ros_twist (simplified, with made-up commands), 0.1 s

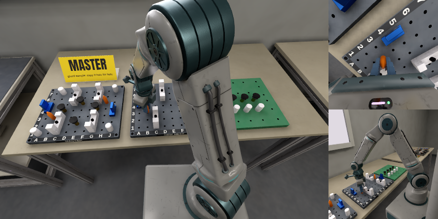R 423 225 58, 0 0 -100, 89 -45 0, 17. Base. Head -1 54. Camera -4 149 646, 58 -1 -81, -1 -100 0

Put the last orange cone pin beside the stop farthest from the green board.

twist: {linear: {x: 0.002, y: 0.006, z: -0.022}, angular: {x: 0.00, y: 0.00, z: 0.00}}
gripper: {position: 0.000}
cmd_vel: {linear: {x: 0.000, y: 0.000}, angular: {z: 0.00}}
head: {pan: 0.00, tilt: 0.00}
